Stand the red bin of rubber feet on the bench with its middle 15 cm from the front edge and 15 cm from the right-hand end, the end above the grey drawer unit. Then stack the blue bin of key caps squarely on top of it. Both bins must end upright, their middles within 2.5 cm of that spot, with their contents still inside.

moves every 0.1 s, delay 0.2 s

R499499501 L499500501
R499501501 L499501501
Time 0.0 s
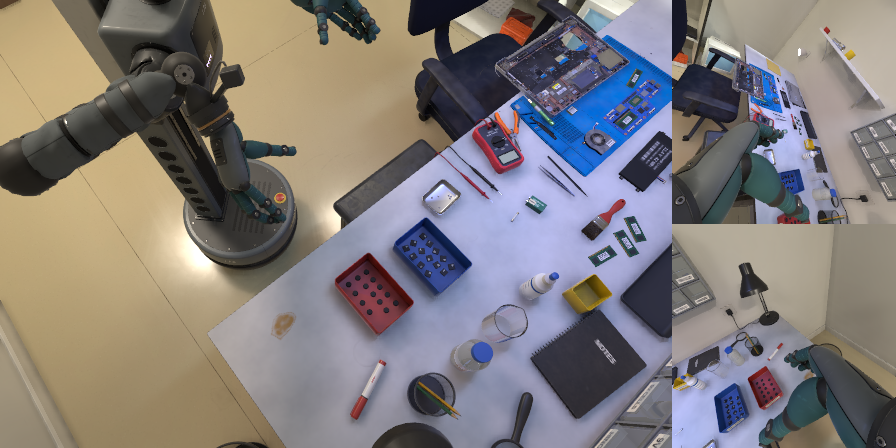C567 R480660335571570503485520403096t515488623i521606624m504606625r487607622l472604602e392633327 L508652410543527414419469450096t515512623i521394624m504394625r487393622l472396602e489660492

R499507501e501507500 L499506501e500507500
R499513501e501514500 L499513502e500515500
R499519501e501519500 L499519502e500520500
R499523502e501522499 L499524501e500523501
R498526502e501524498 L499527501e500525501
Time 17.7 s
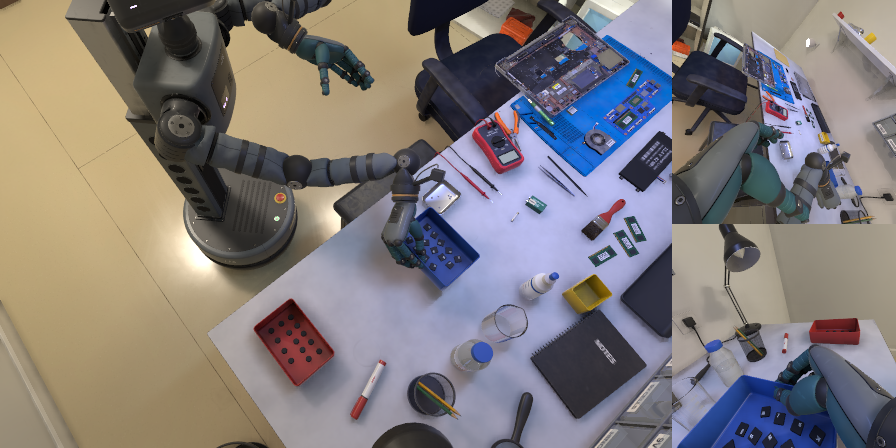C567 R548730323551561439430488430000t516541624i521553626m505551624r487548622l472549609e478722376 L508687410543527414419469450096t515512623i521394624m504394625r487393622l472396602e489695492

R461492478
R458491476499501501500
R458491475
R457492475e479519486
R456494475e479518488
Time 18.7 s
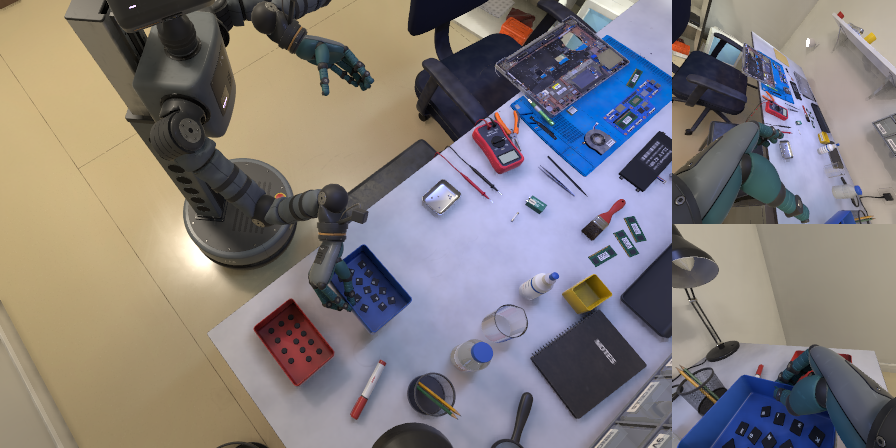C567 R506725297550562439430488430000t516540624i521553626m505551624r488548621l472549609e457746361 L508687410543527414419469450096t515512623i521394624m504394625r487393622l472396602e489695492

R457499475500501500500
R457499475
R457500476
R458501476e475505489
R462504479500501500500e476504491
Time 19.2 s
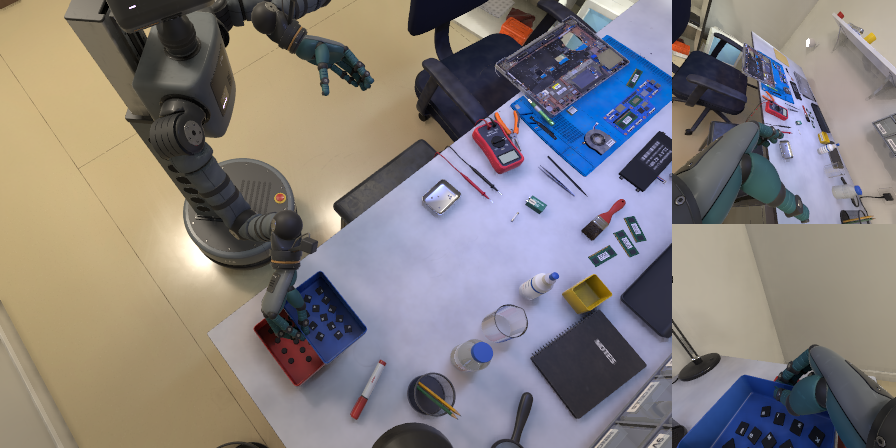C567 R482725282549561438429487431000t516540624i521553626m505551624r488548621l472549609e444752354 L508687410543527414419469450096t515512623i521394624m504394625r487393622l472396602e489695492

R474509486
R487513494t503536479i497474486m499493496r501495497
R495510499
R498505501
hold
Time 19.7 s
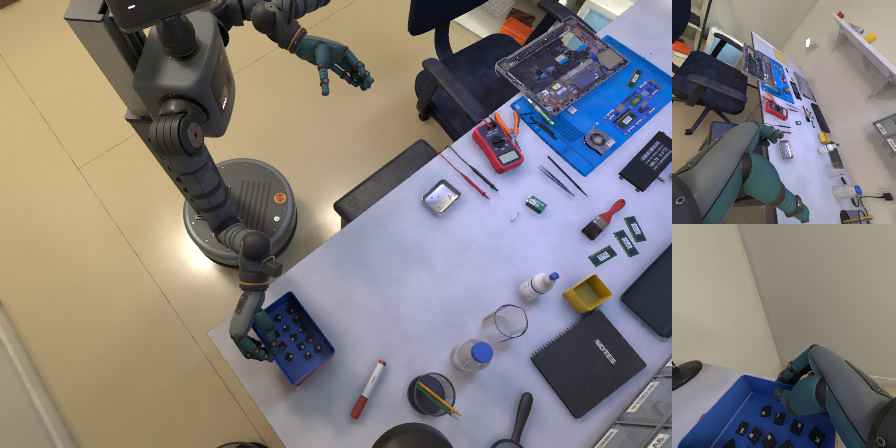C567 R468730273549561438429487431000t516540624i521553626m504551624r488548621l472549609e432755352 L508687410543527414419469450096t515512623i521394624m504394625r487393622l472396602e489695492

R499500501
hold
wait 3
R500498501
R500498502
hold
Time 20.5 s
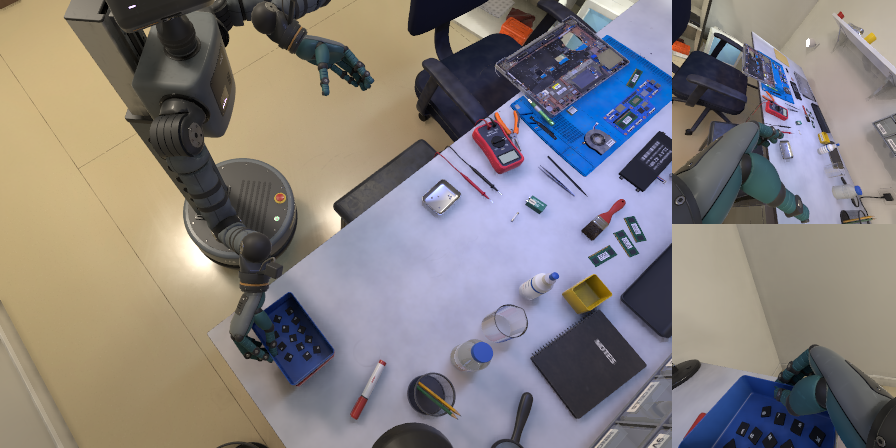C567 R468731273549561438429487431000t516541624i521553626m504551624r488548621l472549609e432756353 L508687410543527414419469450096t515512623i521394624m504394625r487393622l472396602e489695492

hold
hold
R499502501499499499500
R498505501499498498500
R498507501
R499506501t502536480i497473486m501494497
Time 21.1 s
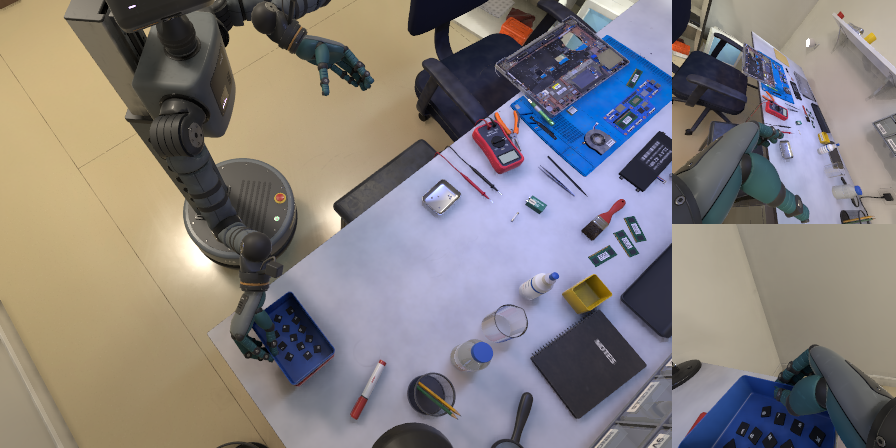C567 R468731274549561438429487431000t516541624i521553626m504551624r488548621l472549609e431756354 L508687410543527414419469450096t515512623i521394624m504394625r487393622l472396602e489695492

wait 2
Rt501528487i498479490m501495498r501496498
Rt500510496i499493497m500498499r500499499
R499499501t500499500i500501500m500501500r500501500
Rt500499500i501501500r500501500l500502500
Rt500499500i500502500m500502500r500502500l500503500
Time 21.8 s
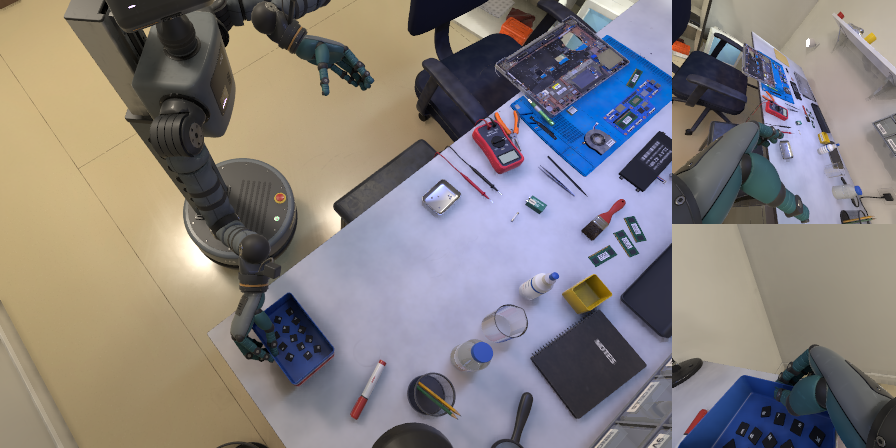C567 R468733274551560438430487430000t516540624i521553626m504551624r488549621l472549609e430757355 L508687410543527414419469450096t515512623i521394624m504394625r487393622l472396602e489695492

R499497501t500499500i500502500m500503500r500503500l500504500
R499492502t500495500i500507499m500506500r500507500l500507500
R498485503t499488500i500512500m500512501r500513500l500514500
R496475504t499484500i500516499m500515501r500517500l500518501
R495467506t499482500i500517500m500515501r500519500l500521501e510487482
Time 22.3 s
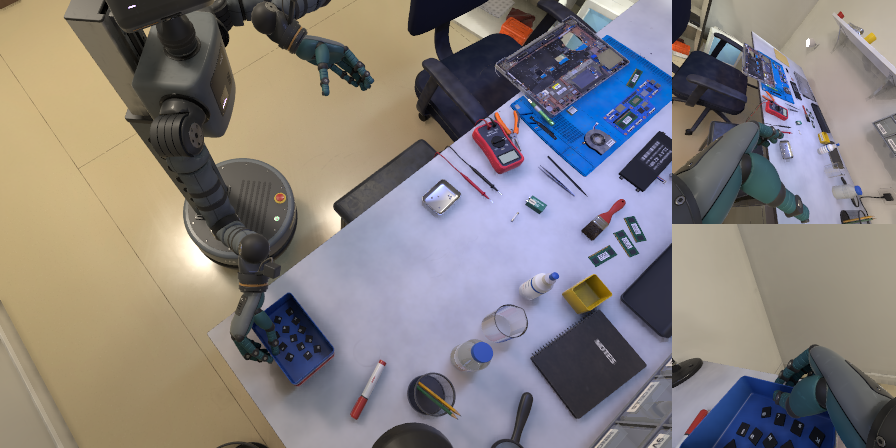C567 R468732274551560438430488430004t516537624i521557626m504555624r488553621l472554609e431757355 L508687410543527414419469450096t515512623i521394624m504394625r487393622l472396602e489695492

R495460506t500482500i500517500m500517501r500519500l500516501e512482477
R495457505t500482500i500517500m500518500r500521500l500517500e515477475
R497459504t500482500i500517500m500520500r500520500l501515498e516475476
R498463502t500481500i500517500m500520500r500517500l501515496e519476482
R498472501t500482499i500517499m500520500r500518500l501514494e522481493
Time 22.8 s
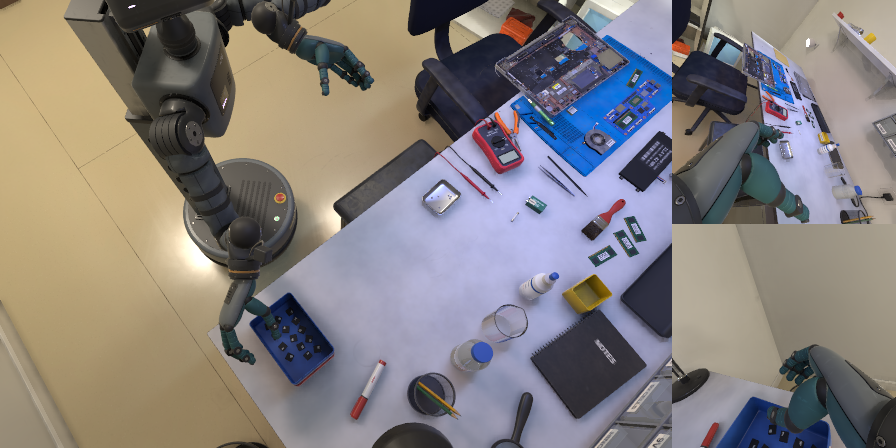C567 R466714276551560438430487430054t515511625i521582626m504580626r488581622l472582610e437748345 L508687410543527414419470450096t515512623i521394624m504394625r487393622l472396602e489695492

R499481501i500512498e519488500
R500491501r500508500l499508496e511494501
R499497501l499505498
R499499501r500501500
hold
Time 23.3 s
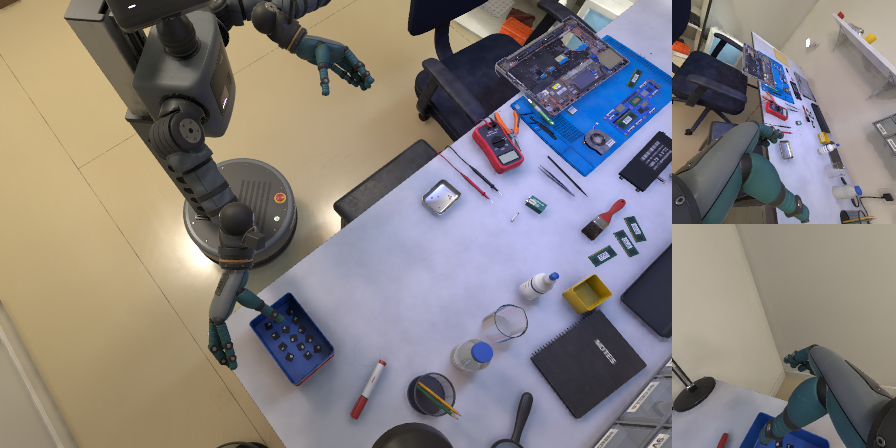C567 R466701276551560438430488430096t515489623i521603625m504606626r488606622l472602604e446739340 L508687410543527414419469450096t515512623i521394624m504394625r487393622l472396602e489695492

hold
Rl500499501
hold
Rl501500500
Rl500501500
hold
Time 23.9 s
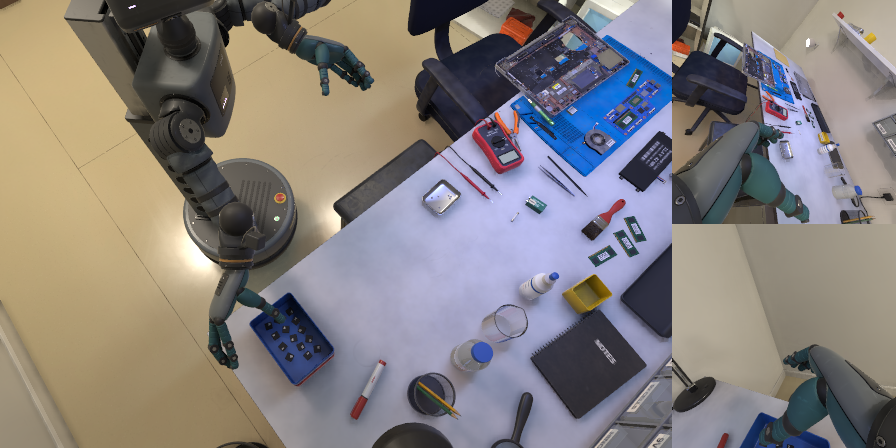C567 R466701276551560438430487430096t515488623i521602625m504606626r488607622l472604602e446739340 L508687410543527414419469450096t515512623i521394624m504394625r487393622l472396602e489695492

hold
hold
hold
hold
hold
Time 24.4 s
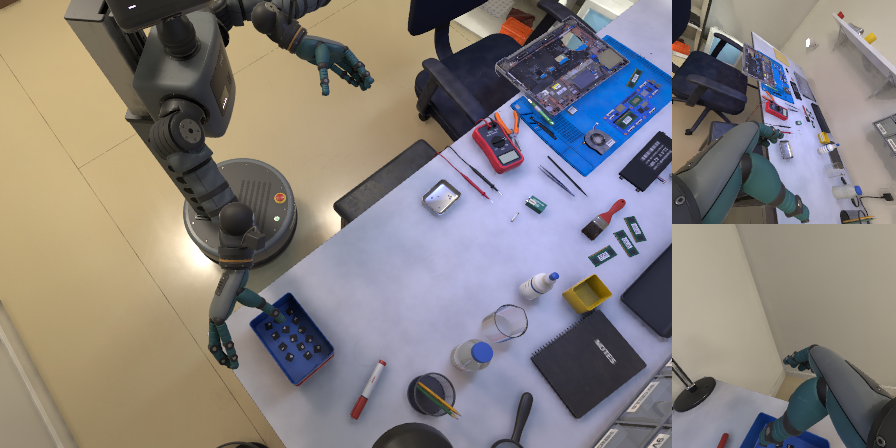C567 R466701276551560438430487430096t515488623i521602625m504606626r488607622l472605602e446739340 L508687410543527414419469450096t515512623i521394624m504394625r487393622l472396602e489695492

hold
hold
hold
hold
hold
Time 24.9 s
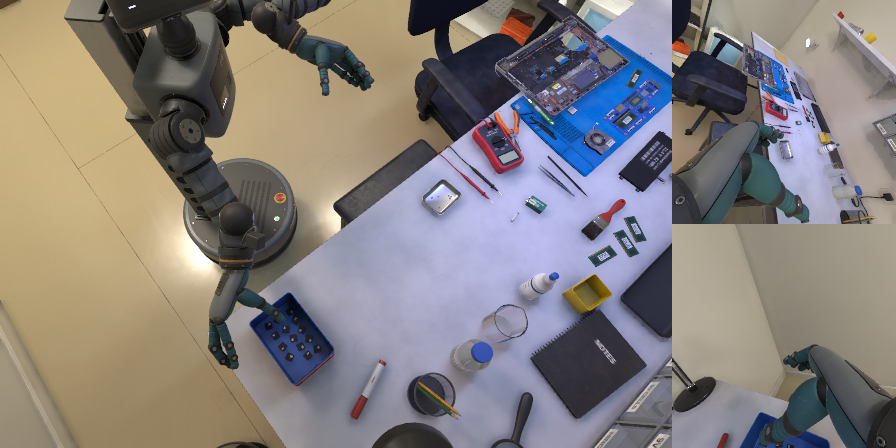C567 R466701276551560438430487430096t515488623i521602625m504606626r488607622l472605602e446739340 L508687410543527414419469450096t515512623i521394624m504394625r487393622l472396602e489695492

done
